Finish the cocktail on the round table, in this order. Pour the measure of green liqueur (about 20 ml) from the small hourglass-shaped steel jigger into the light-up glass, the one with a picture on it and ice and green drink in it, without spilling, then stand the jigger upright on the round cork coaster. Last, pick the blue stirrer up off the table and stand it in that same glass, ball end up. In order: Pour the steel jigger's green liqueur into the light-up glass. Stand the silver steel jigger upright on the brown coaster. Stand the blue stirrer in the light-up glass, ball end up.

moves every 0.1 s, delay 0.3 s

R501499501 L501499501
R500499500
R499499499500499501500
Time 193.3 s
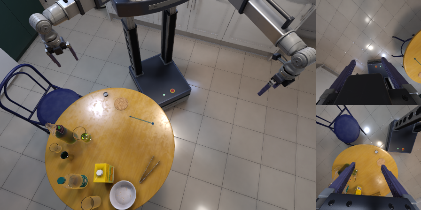C566 R387695393500600500589500546080e405632411 L634695355500600500411500454080e622632377

R496499497501498502500 L500499500
R494499495502497503500
R492498493503496505500
R490498490504495506497
R488497488504494507500
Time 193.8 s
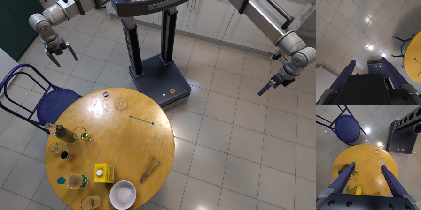C566 R386695392499600501588501547080e405632410 L634695355500600500411500454080e622632377

R486497485505493507495
R485496483505492508500
R484494480506492510500
R483493478506491511500
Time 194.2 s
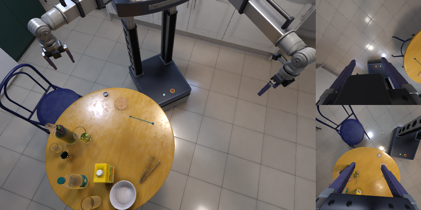C566 R382694388491599505585505553080e405632404 L633695355500600500411500454080e622632377

R483491475507490511497
R482490472507489512500
R482488469507488513500
R484486466507488513500
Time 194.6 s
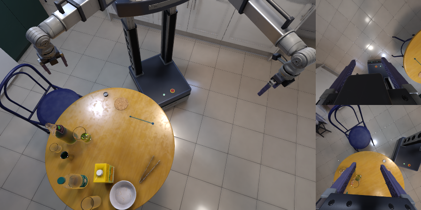C566 R376693381478597511577511563075e405632394 L633695354500600500411500454080e622632377

R486484463508488513496
R488482461508488514500
R489480459508487514500
R491478457507487515500
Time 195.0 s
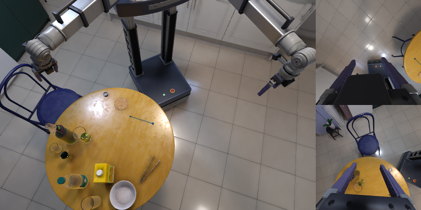C566 R369689368460590515564516575072e408632380 L633695354500600500411500454080e622632377

R494477455507487515495
R497476454507488515500
R500475452508488514500
R502474452507488514500
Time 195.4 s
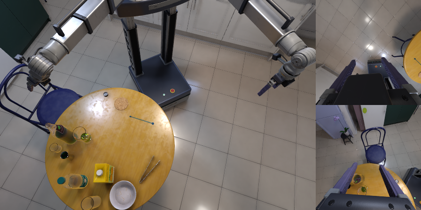C566 R364682352441579516547517587068e413632364 L633695354500600500411500454080e622632377

R505473451507488514497
R508473453507488514500
R511473454506489514500
R512474457506490513500
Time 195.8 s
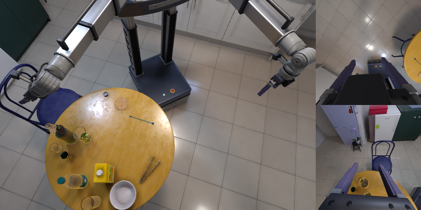C566 R364673332424564512528515595063e421632348 L633695354500600500411500454080e622632377

R513474459505490512497
R514476461505491512500
R515477464504491511500
R515479468504493510500
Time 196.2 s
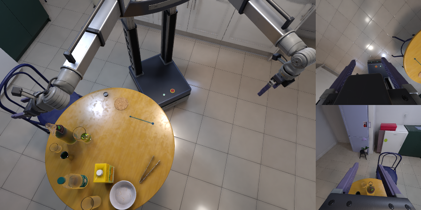C566 R368663314413549505511510599060e430632335 L634695354500600500411500454080e622632377

R515481472504494508500
R513484476503495507500
R512486480502495506497
R508489486502496505497
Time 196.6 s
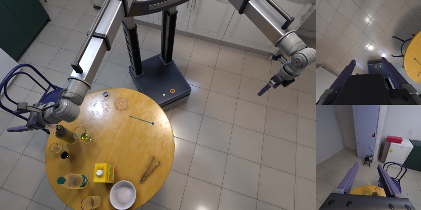C566 R374654299406535497498504600057e438632325 L634695354500600500411500454080e622632377

R507492491501497503497
R504495496
hold
hold
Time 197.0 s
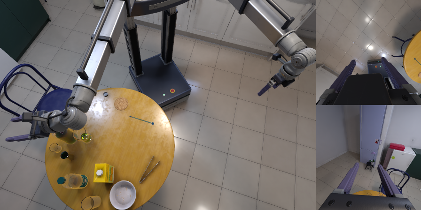C566 R378650290404527492492500600055e443632320 L634695354500600500411500454080e622632377

R500498502500500500500
hold
R500498501
hold
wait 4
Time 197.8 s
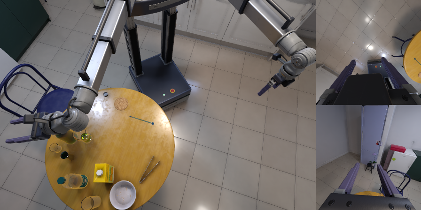C566 R379649288404526491490500600054e444632319 L634695354500600500411500454080e622632377

R501498502
R501498503
hold
hold
R500498501
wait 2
R500500501 L501501501
R500503501e500505500 L501504501e500505500
R500507501e500509500 L500508501e500509500
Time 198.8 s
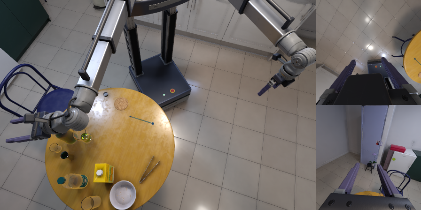C566 R379649289404526491490500600054e444632319 L634695354500600500411500454080e622632377

R501511502e500513500 L500512501e500513500
R501515502e500516500 L500515501e500516500
R501518501e500520500 L500519501e500520500
R500521501e500522499 L500522501e500522500
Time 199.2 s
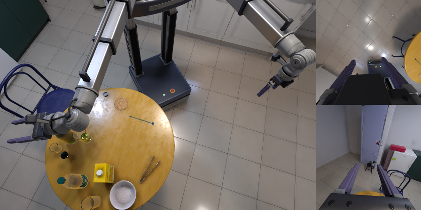C566 R379651289404526491490500600054e444634319 L634697354500600500411500454080e622634377

R500524501e500524499 L500525501e500524500
R500527501e499524500 L501528501e500524500
R501529501e499524499 L501530501e500524500
R501528501e499524500 L501530501e500524500
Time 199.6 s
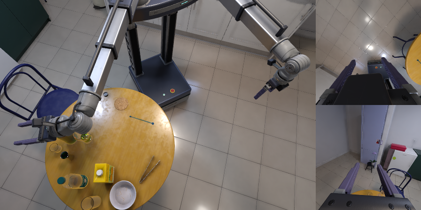C566 R379659289404526491490500600054e444641319 L633705354500600500411500454080e622641377

R500526502e500524500 L500530501e500524500
R500524502e500524500 L500529501e500524500
R500525501e500524500 L500530501e500524500
R501525501e500524499 L500530501e500524500
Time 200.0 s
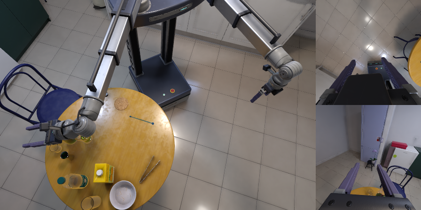C566 R379670289404528491490500600054e444651319 L634715354500600500411500454080e622651377

R501525501e500524499 L500530501e500524500
R501525501e500524500 L500530501e500524500
R500525501e500524499 L501530501e500524500
R500525501e500524499 L501530501e500524500
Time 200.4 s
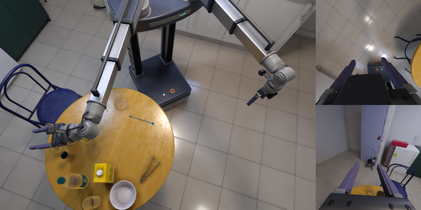C566 R379680289404528491490500600054e444661319 L634725354500600500411500454080e622661377

R500525501e500524500 L501530501e500524500
R500524501e500524500 L500529501e500524500
R500524501e500524500 L500529501e500524500
R500525501e500524500 L500530501e500524500
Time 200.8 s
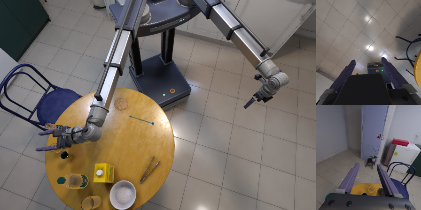C566 R379690289404528491490500600054e444671319 L634735354500600500411500454080e622671377

R501526501e500524500 L500530501e500524500
R501526501e500524500 L500530501e500524500
R501525501e500524500 L500530501e500524500
R500525502e500524500 L500531501e500524500
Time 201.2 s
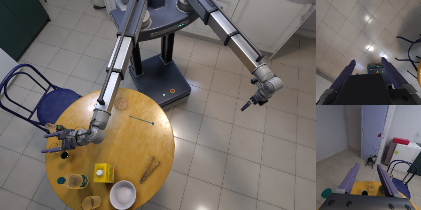C566 R379700289404528491490500600054e444681319 L634745354500600500411500454080e622681377

R500525501e500524500 L500530501e500524500
R500525501e500524500 L501530501e500524500
R500524501e500524499 L501529501e500524500
R500525501e500524500 L501530501e500524500
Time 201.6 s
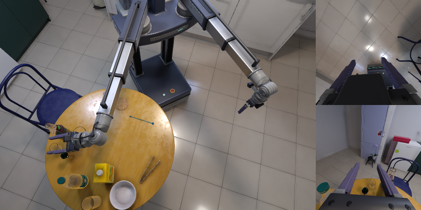C566 R379710289404528491490500600054e444691319 L634755354500600500411500454080e622691377

R500524501e500524500 L500529501e500524500
R501524501e500524500 L500529501e500524500
R501524501e500524500 L500529501e500524500
R501525501e500524500 L500530501e500524500
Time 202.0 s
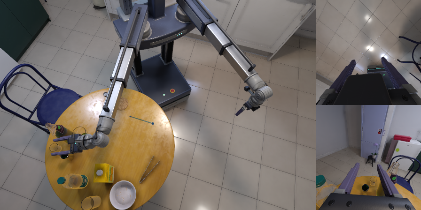C566 R379720289404528491490500600054e444701319 L634765354500600500411500454080e622701377

R500525501e500524500 L500529500e500524500
R500525501e500524500 L500529500e500524500
R500525501e500524500 L500529501e500524500
R500524501e500524500 L500528501e500524500
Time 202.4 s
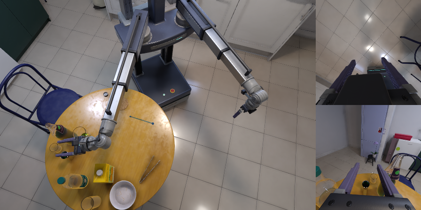C566 R379730289404527491490500600054e444711319 L634775355500600500411500454080e622711377

R500521501e500524500 L501526501e500524500
R500518501e501523500 L501522501e500523500
R501514501e501518500 L501517501e500518500
R501509501e501512500 L500511501e500512500
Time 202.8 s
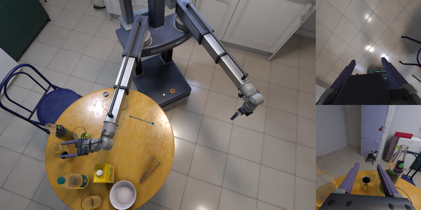C566 R379740289404527491490500600054e444721319 L634785354500600500411500454080e622721377

R500505501e500507500 L500506501e500507500
R500501501
hold
hold
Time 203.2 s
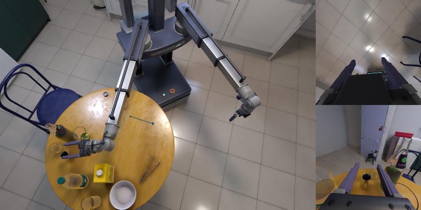C566 R379746289404526491490500600054e444729319 L634792355500600500411500454080e622729377

R500499501 L500500500
R500504501e500506500 L500504500e500506500
R500510501e500512500 L500511500e500512500
R500518501e500519500 L500519501e500519500
R500524501e500523499 L500525501e500523500
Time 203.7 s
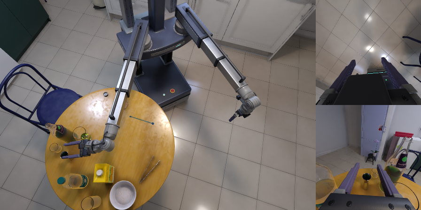C566 R379746289404526491490500600054e444730319 L634792355500600500411500454080e622730377

R501529501e499525499 L500530501e500525500
R501528501e499524499 L501530501e500524500
R500526501e500524499 L501529501e500524500
R500526501e499524499 L501530501e500524500
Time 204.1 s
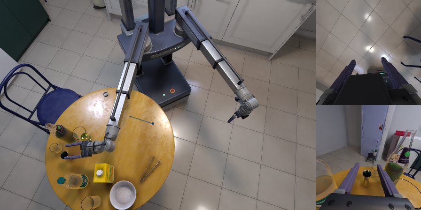C566 R379753289404526491490500600054e444736319 L634799355500600500411500454080e622736377

R500525501e500524499 L500530500e500524500
R501525500e500524499 L500530500e500524500
R501525500e500524499 L500530500e500524500
R500525501e500524499 L500529501e500524500
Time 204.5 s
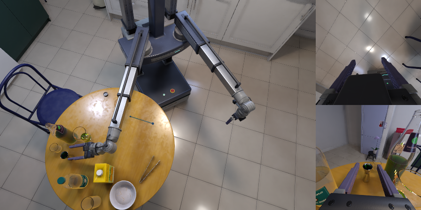C566 R379764289404527491490500600054e444746319 L634809355500600500411500454080e622746377

R500524501e500524500 L500529501e500524500
R500525501e500524500 L500530501e500524500
R500523501e500524499 L500528500e500524500
R500519501e501524500 L500523500e500524500
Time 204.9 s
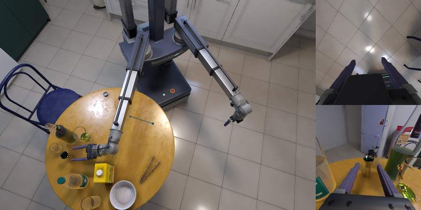C566 R379774289404528491490500600054e444756319 L634819354500600500411500454080e622756377

R500512501e501517500 L500516501e500517500
hold
hold
hold
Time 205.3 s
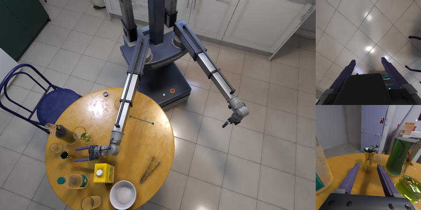C566 R379783289404526491490500600054e444766319 L634829354500600500411500454080e622766377

hold
R499498500
R497498500500500500497
R495498500
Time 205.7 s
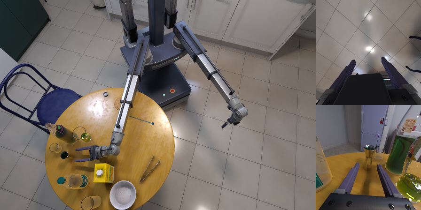C566 R379785289404526491490500600054e444768319 L634831355500600500411500454080e622768377

R493498500
R490498500
R488498500500500500497
R487498500
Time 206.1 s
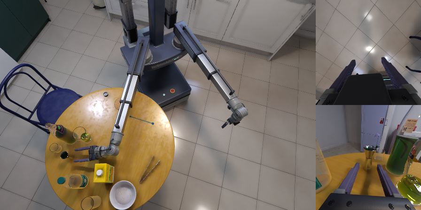C566 R378785289404526491491500600053e443768319 L634831355500600500411500454080e622768377

R486498499
R486498499
R486498499500500500496
R487498499
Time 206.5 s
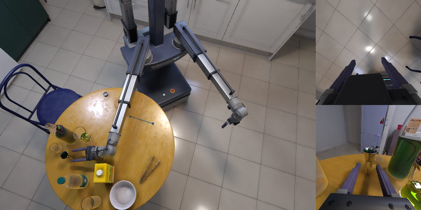C566 R373785288404526491491500600048e439768319 L634831355500600500411500454080e622768377

R487498500
R489499500
R491499500
R494498500
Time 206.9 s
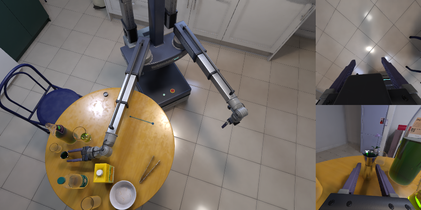C566 R368785287404526491491500600044e434768318 L634831355500600500411500454080e622768377

R496498500500500500497
R498498501500500500497
hold
hold
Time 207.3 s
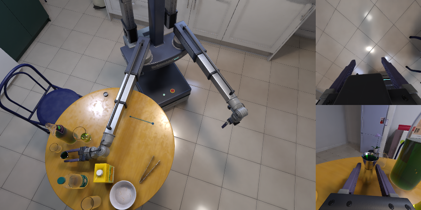C566 R364785287404526491491499600044e431768317 L634831355500600500411500454080e622768377

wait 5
R501498500
hold
hold
hold
R500498500500500500497
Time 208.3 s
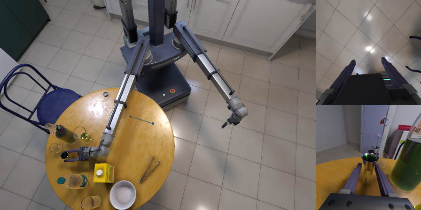C566 R364785287404526491491499600041e430768317 L634831355500600500411500454080e622768377

hold
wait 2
R500498501499500500497
hold
R500498501500500500497
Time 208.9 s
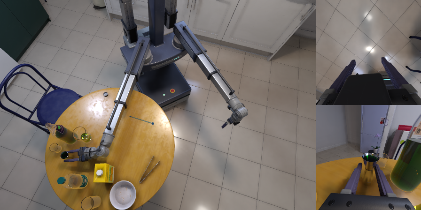C566 R364785287404526491491499600038e430768317 L634831355500600500411500454080e622768377

hold
R501498501500500500497
hold
R501498501500500500497
